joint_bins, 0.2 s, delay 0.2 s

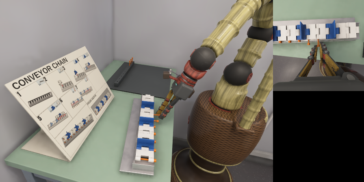R joints -56 -25 54 101 -25 36 -119, 352 352 57, 36 9 -93, 23 -97 0, 8. Torso joints 102. Camera 310 915 485, 24 -83 -51, -95 -32 6

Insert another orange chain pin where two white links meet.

129 130 128 127 128 129 129 43 128
